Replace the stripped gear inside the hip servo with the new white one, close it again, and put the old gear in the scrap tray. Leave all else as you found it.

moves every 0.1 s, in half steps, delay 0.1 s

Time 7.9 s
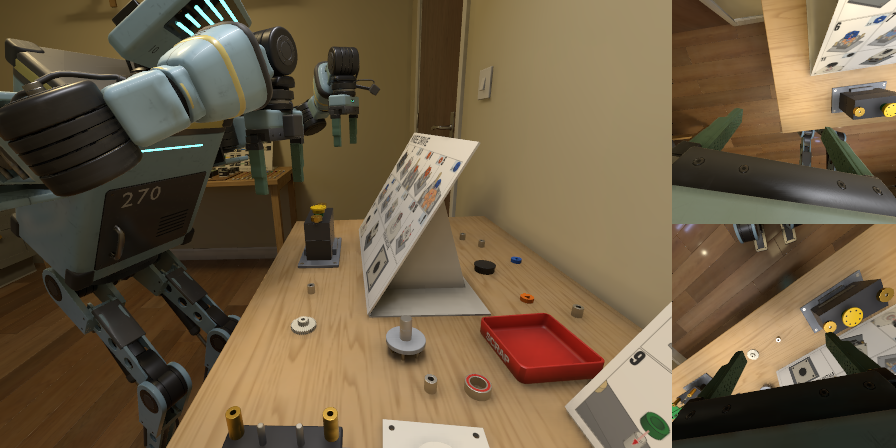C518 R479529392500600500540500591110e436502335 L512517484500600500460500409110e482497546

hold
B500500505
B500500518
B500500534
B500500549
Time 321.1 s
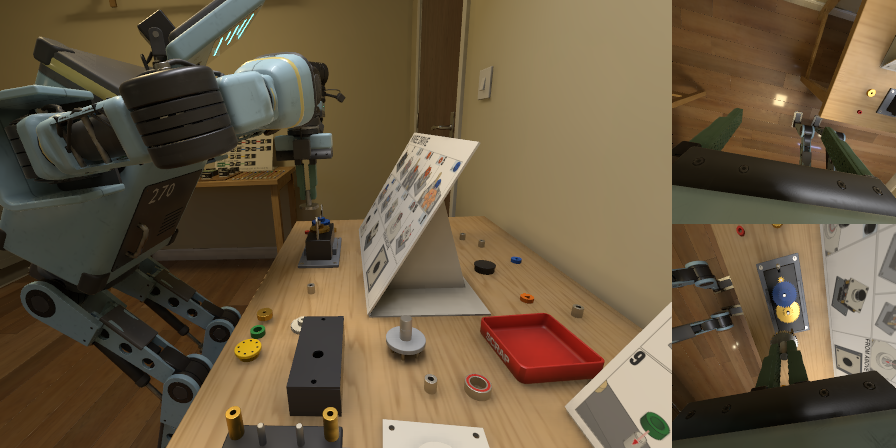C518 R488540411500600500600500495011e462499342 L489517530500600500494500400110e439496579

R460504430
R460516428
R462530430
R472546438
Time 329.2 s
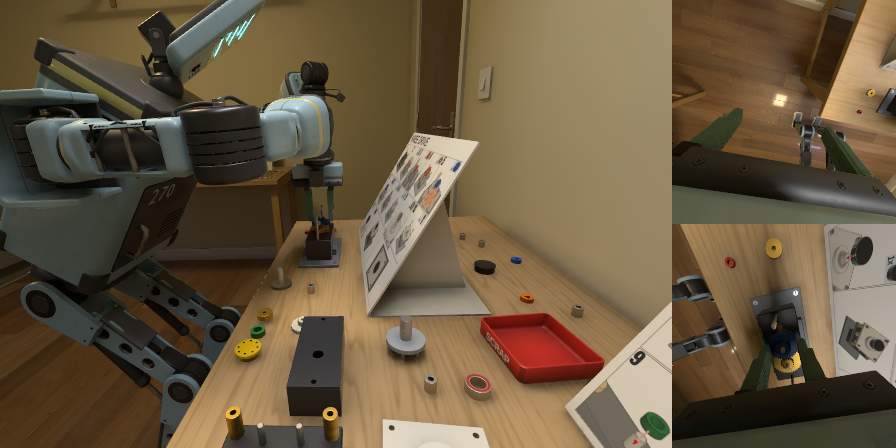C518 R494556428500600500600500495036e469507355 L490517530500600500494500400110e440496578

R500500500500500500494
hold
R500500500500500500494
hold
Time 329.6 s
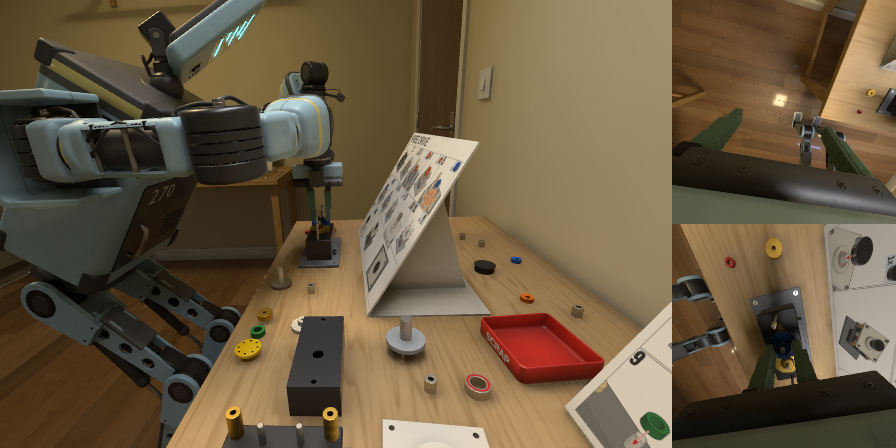C518 R493557428500600500600500495019e469507355 L489517530500600500494500400110e440496578

R502500500500500500494
hold
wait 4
R502498500
R502496500
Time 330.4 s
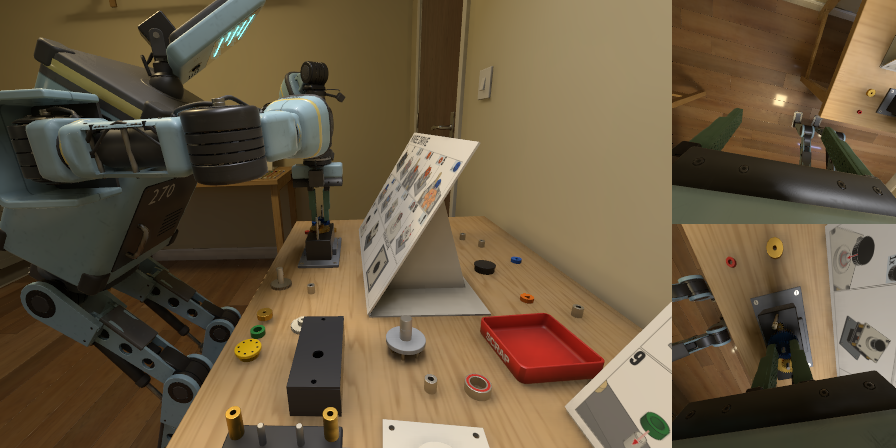C518 R493557428500600500600500495018e469507355 L489517530500600500494500400110e440496578

R502492500
R502490502
R502488502
R502486500
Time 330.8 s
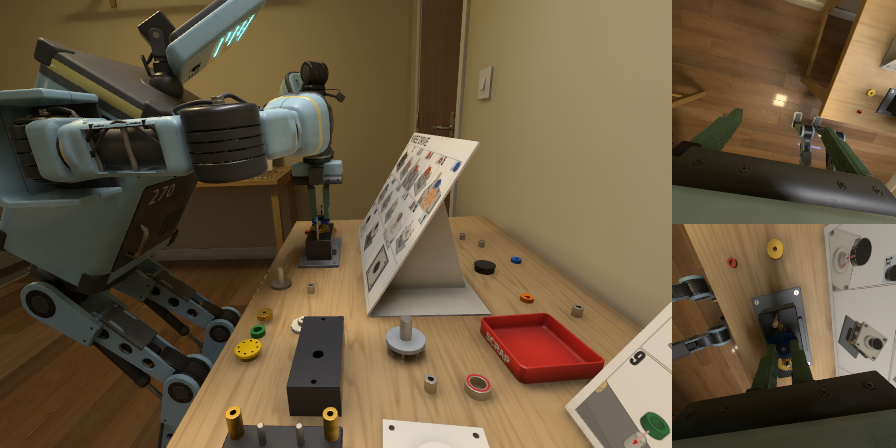C518 R493555428500600500600500495018e469506355 L489517530500600500494500400110e440496578

R500488500
R500488500
R500488500
R500488500
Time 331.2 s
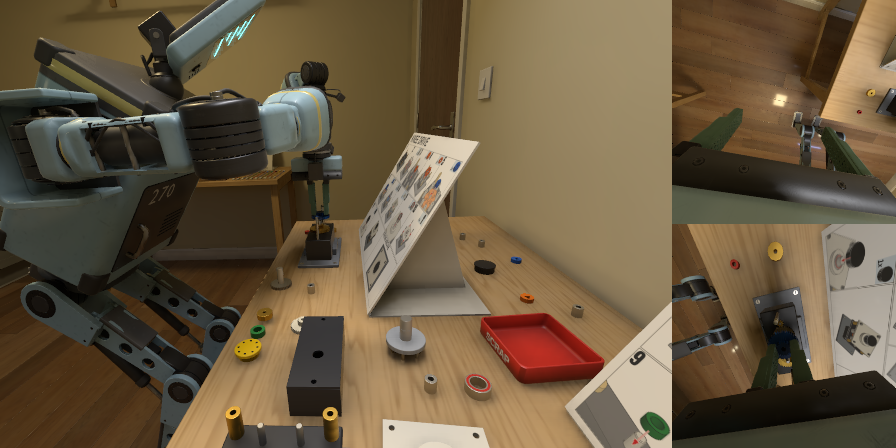C518 R493552428500600500600500495018e469505355 L490517530500600500494500400110e440496578

R500488500
R502490500
R502490500
R500492500
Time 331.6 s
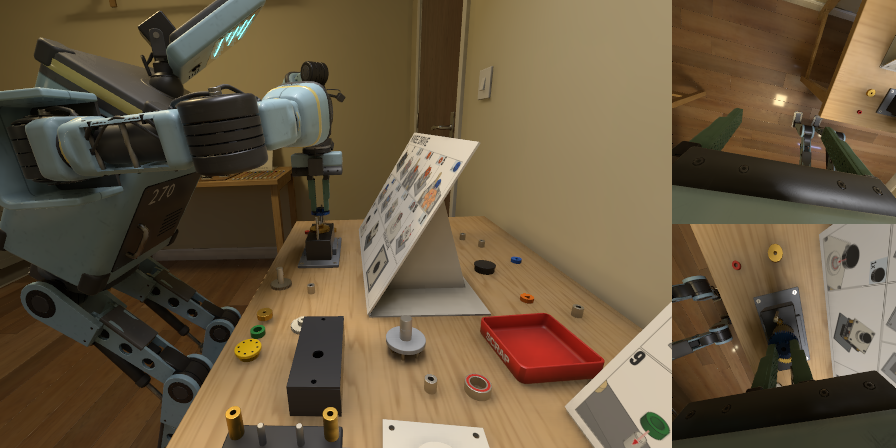C518 R494550428500600500600500495018e469504356 L490517530500600500494500400110e440496578

hold
hold
R498488500
R497476496
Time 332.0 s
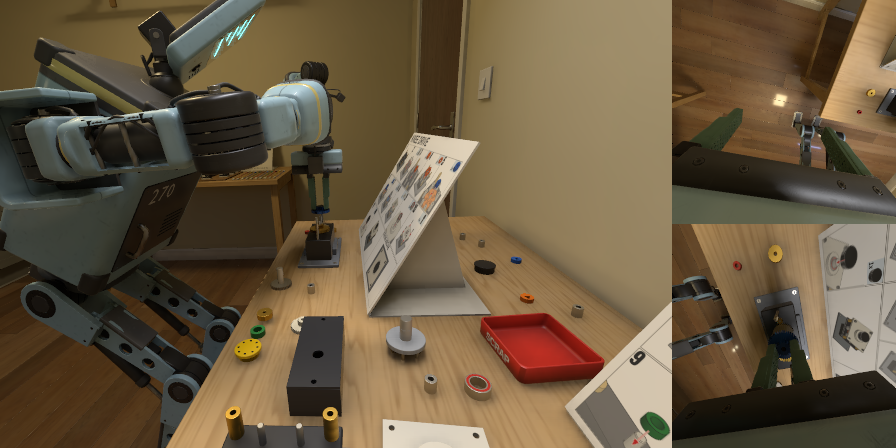C518 R494549428500600500600500495018e469503356 L490517530500600500494500400110e440496578

R493472483
R490478467
R483484452
R477490445
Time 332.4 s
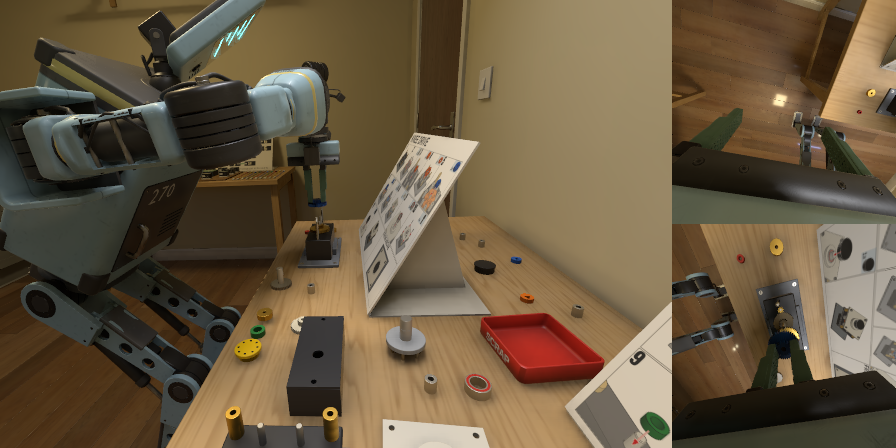C518 R492544423500600500600500495018e467501352 L490517530500600500494500400110e440496578

R476494437e471496442
R475500433e466498439
R474502428e459502434
R472502426
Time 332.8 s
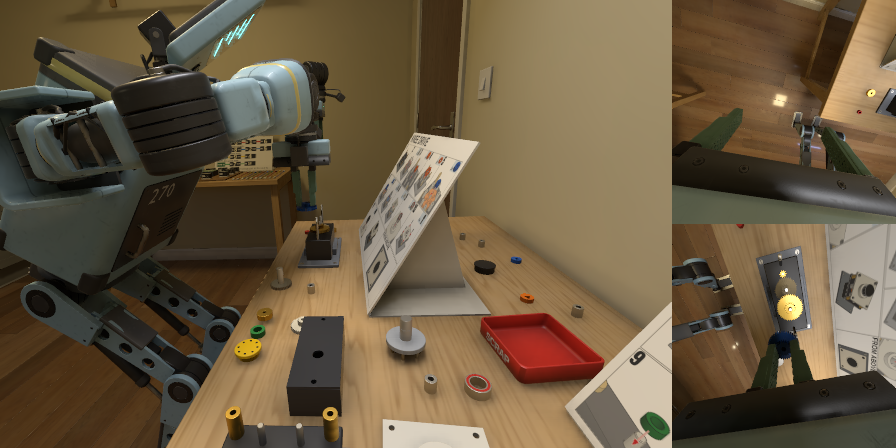C518 R487543409500600500600500495018e461500340 L490517530500600500494500400110e439496579

R471502424
R471508422
R473514422
R473522424
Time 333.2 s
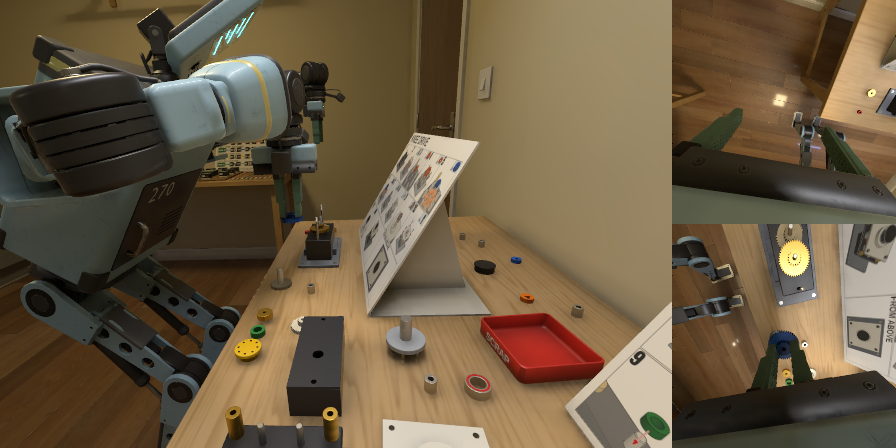C518 R481544392500600500600500495018e450502325 L490517530500600500494500400110e439495579

R476530427
R479538431
R483546442
R487554456
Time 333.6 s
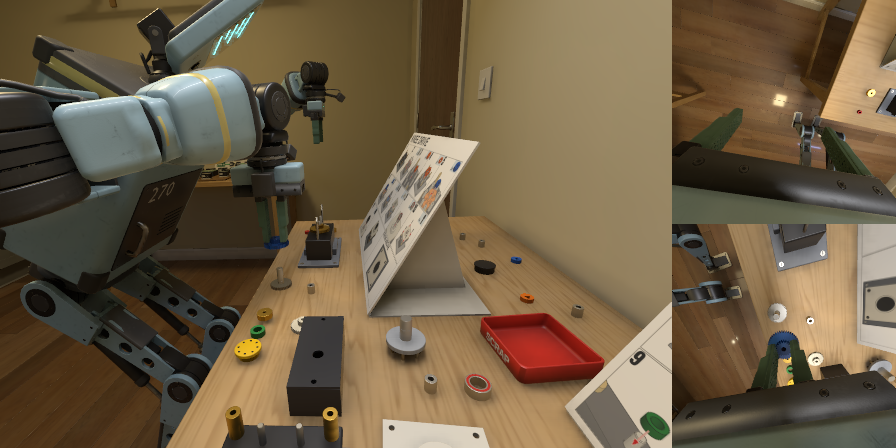C518 R476551377500600500600500495018e437506313 L489517530500600500494500400110e439495579

R492558469e468514482
R495558483
R497552493
R500546498
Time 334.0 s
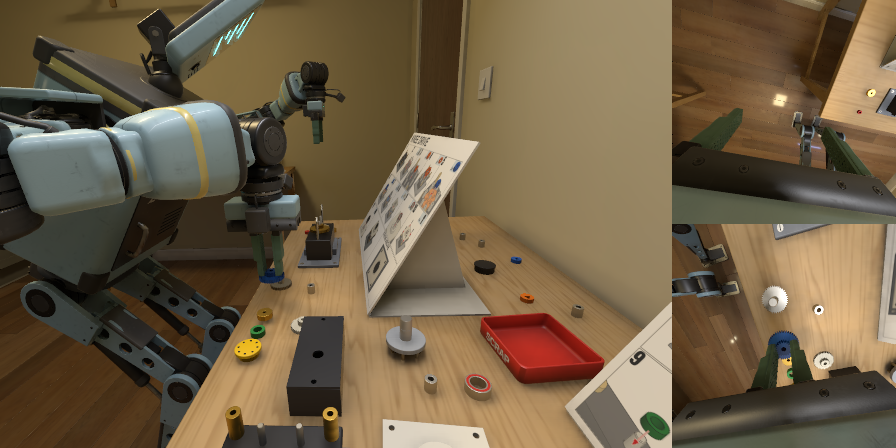C518 R474564371500600500600500495018e429510309 L490517530500600500494500400110e439495579

R500538500
R500530502
hold
R500504500
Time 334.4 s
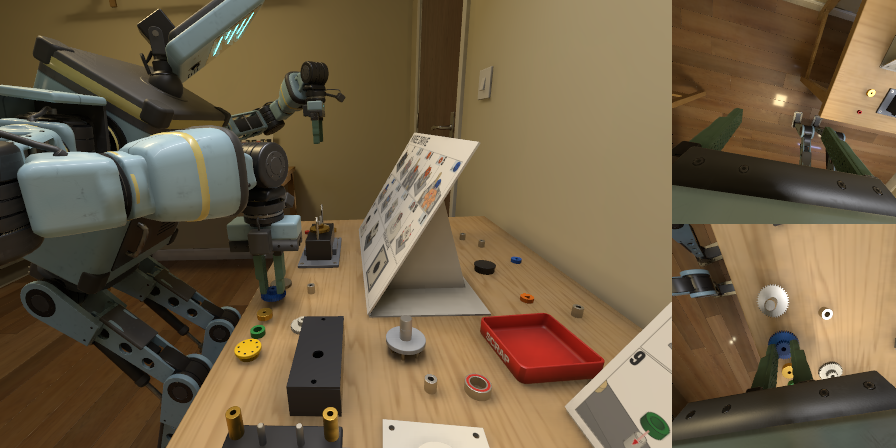C518 R474571371500600500600500495018e429513309 L490517530500600500494500400110e439495579

hold
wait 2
R500502500
R500506502
R500508502
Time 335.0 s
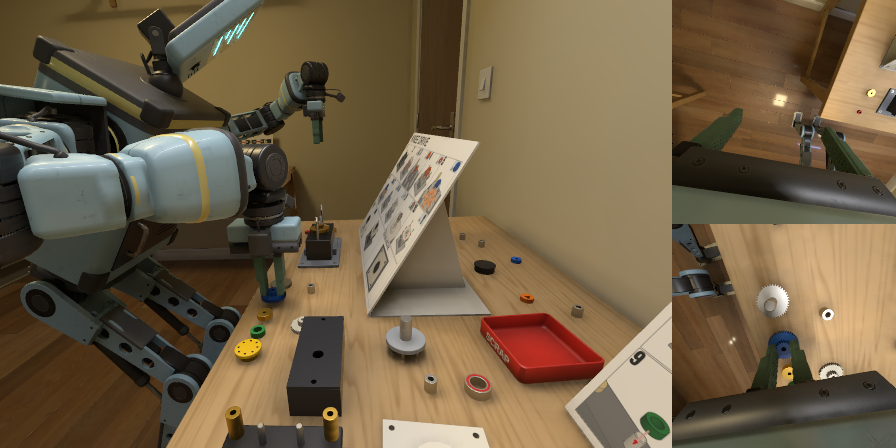C518 R474572371500600500600500495018e429514309 L490517530500600500494500400110e439495579

R500508500
R500508500
R500508500
R500508500
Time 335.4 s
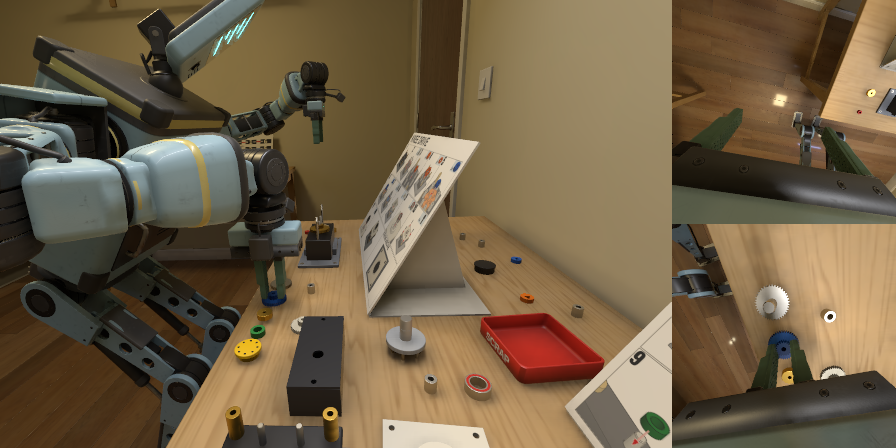C518 R474574371500600500600500495018e429514309 L490517530500600500494500400110e439495579

R500506500
R500500500
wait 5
R500500500500500500516
hold
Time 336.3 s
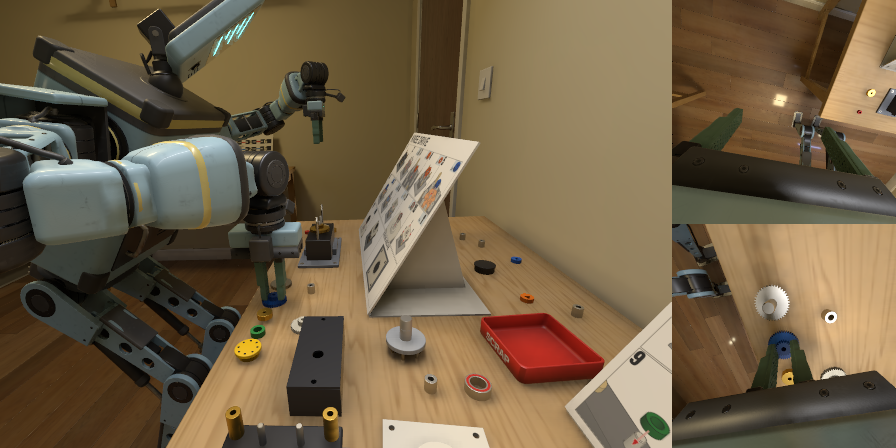C518 R474574371500600500600500495018e429515309 L490517530500600500494500400110e439495579

hold
hold
hold
hold
R500488500
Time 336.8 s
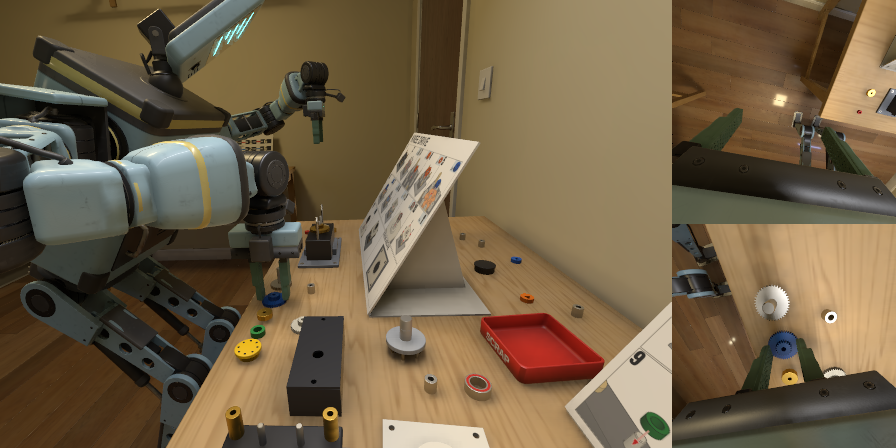C518 R474574371500600500600500495034e429515309 L490517530500600500494500400110e439495579

R500476500
R500464498
R500454498
R500446500
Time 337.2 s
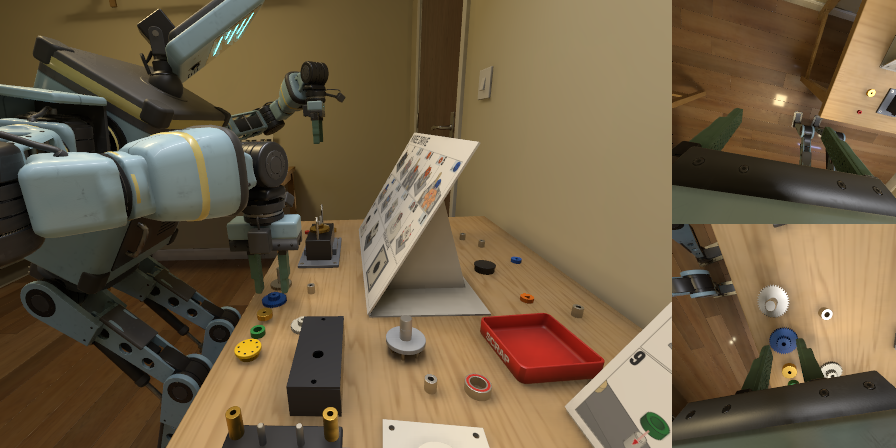C518 R474568371500600500600500495034e429512308 L490517530500600500494500400110e439495579

R502442502
R506438509
R512436522
R518448543e548476528
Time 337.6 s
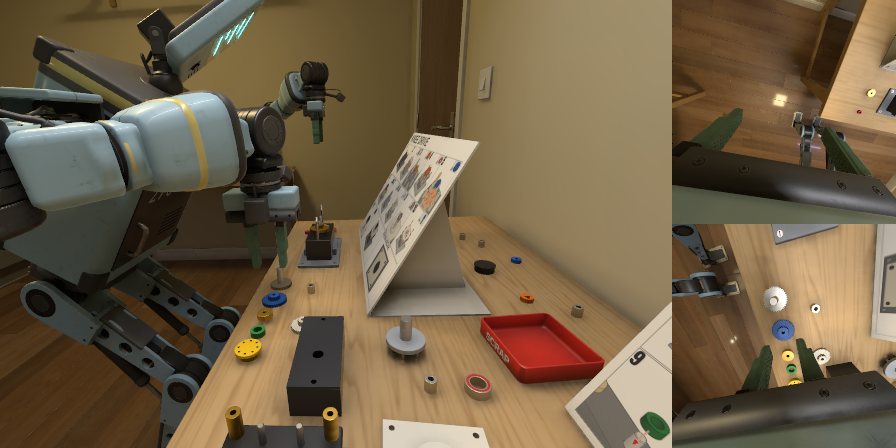C518 R475557372500600500600500495034e430509309 L489517530500600500494500400110e439495579

R524464563
R528474574
R531480578
R529486580
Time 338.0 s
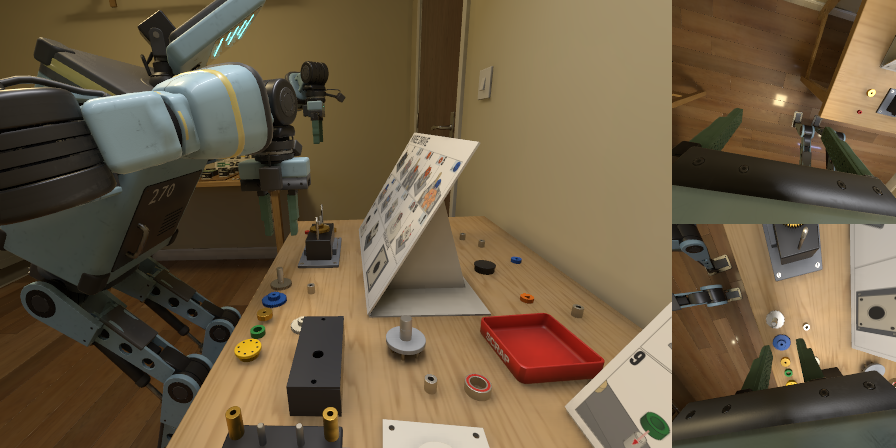C518 R479548384500600500600500495034e443505317 L490517530500600500494500400110e440496579

R529486580
R529490580
R527494578e549488566
R526500574e543490563
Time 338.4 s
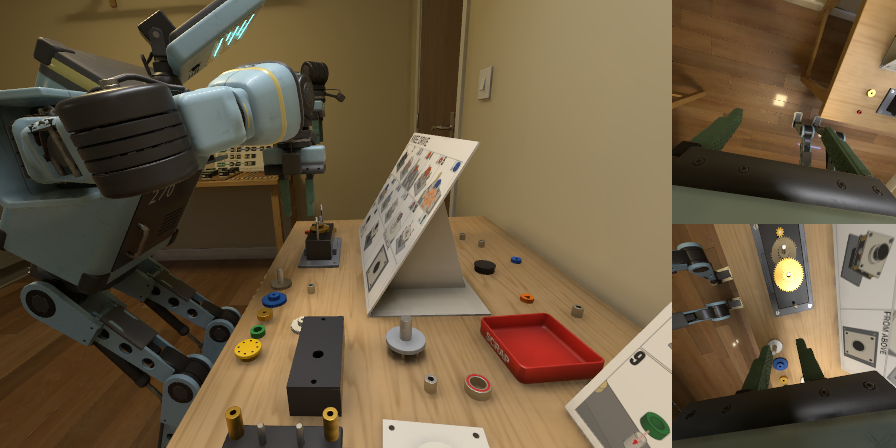C518 R486545402500600500600500495034e456504332 L490517530500600500494500400110e440496579

R527504568e536496558
R524512561
R520518551
R512532532
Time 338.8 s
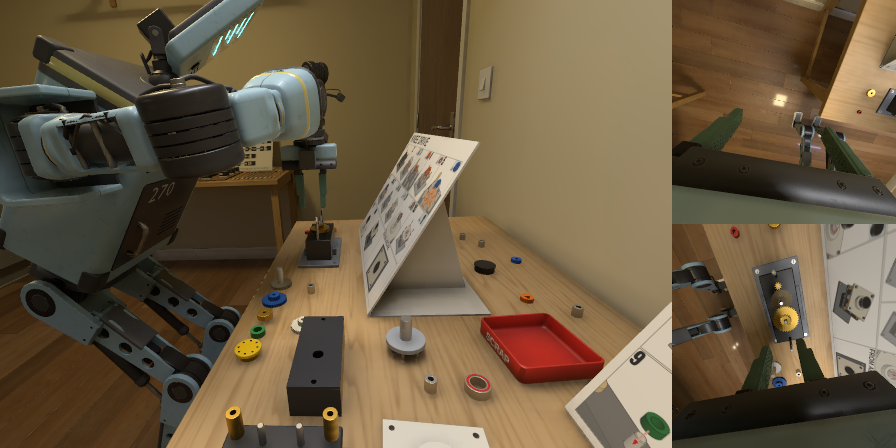C518 R491545417500600500600500495034e464502345 L490517530500600500494500400110e439495579

R507540513
R502538502
R500530500
R500516500
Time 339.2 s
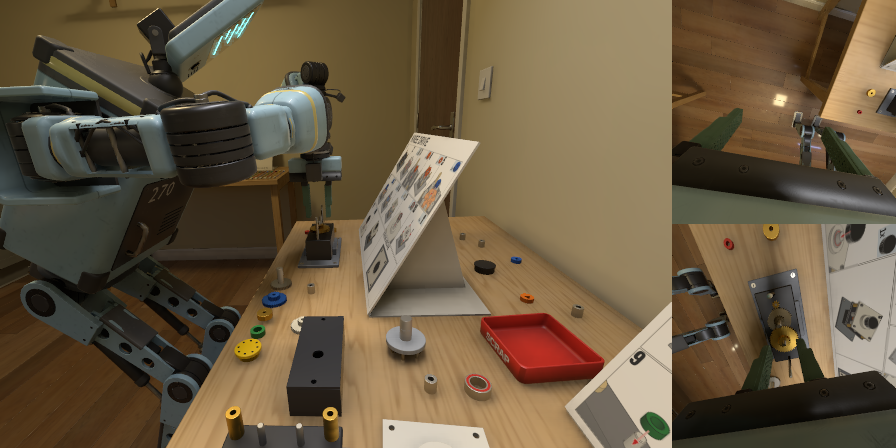C518 R493553421500600500600500495034e466506349 L490517530500600500494500400110e439495579

hold
R500500500
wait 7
R500502500
R500504502
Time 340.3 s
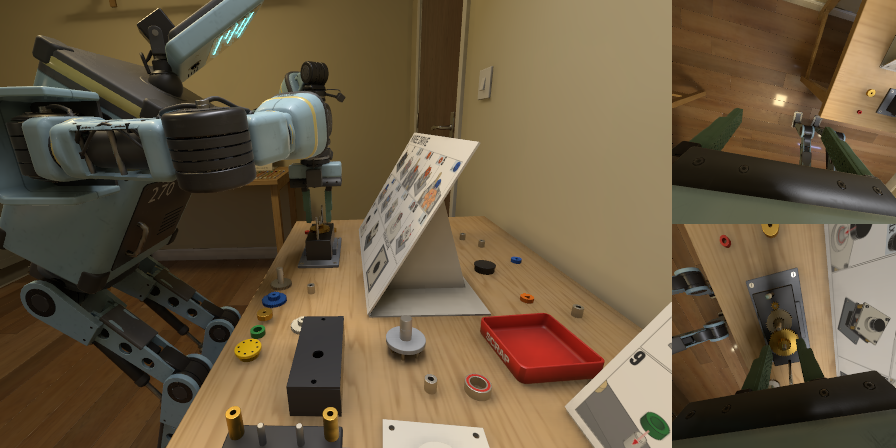C518 R493555421500600500600500495034e466508349 L490517530500600500494500400110e439495579

R500508500
R502508500
R502510500
R500510500
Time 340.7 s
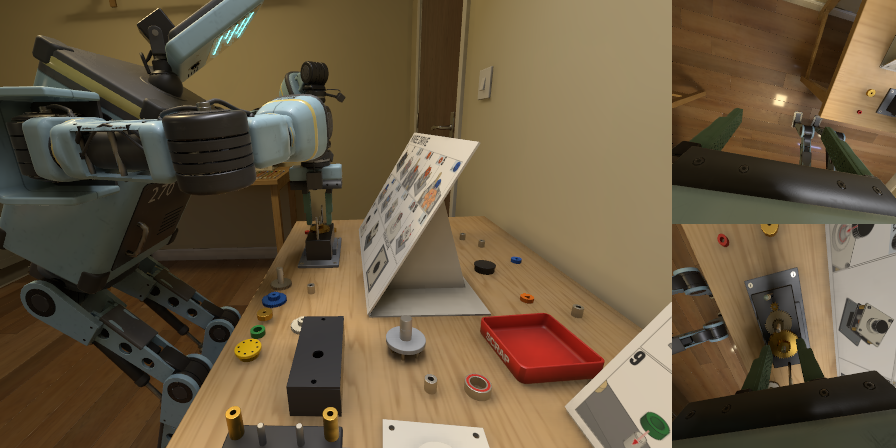C518 R493557421500600500600500495034e466508349 L490517530500600500494500400110e439495579

R500508500
R500506500
hold
hold
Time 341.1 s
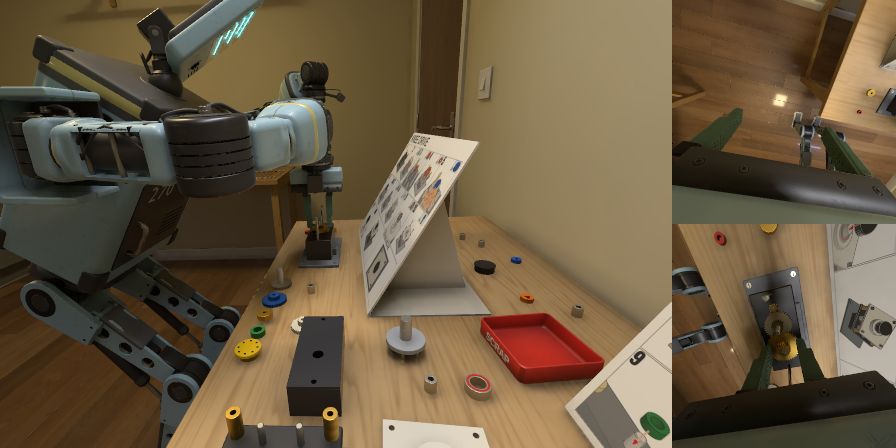C518 R493558421500600500600500495034e466509349 L490517530500600500494500400110e439495579

R500500500
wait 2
R500500500500500500494
hold
R500500500500500500494
hold
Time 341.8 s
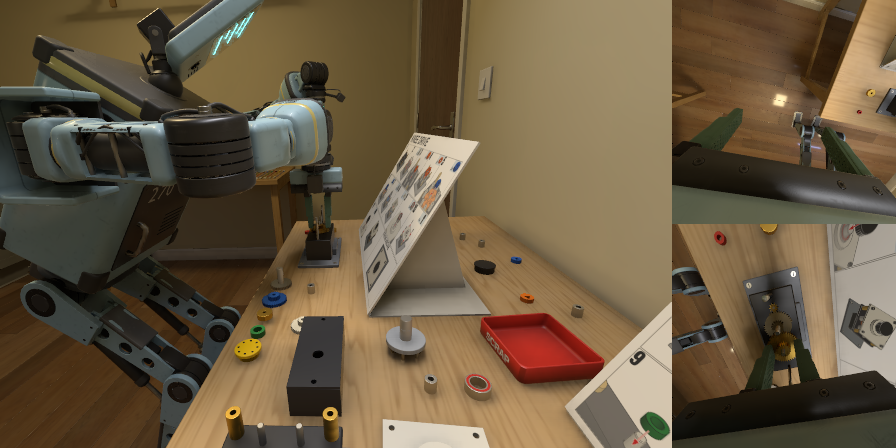C518 R493558421500600500600500495022e466509349 L490517530500600500494500400110e439495579

R500500500500500500494
hold
R502500500500500500494
hold
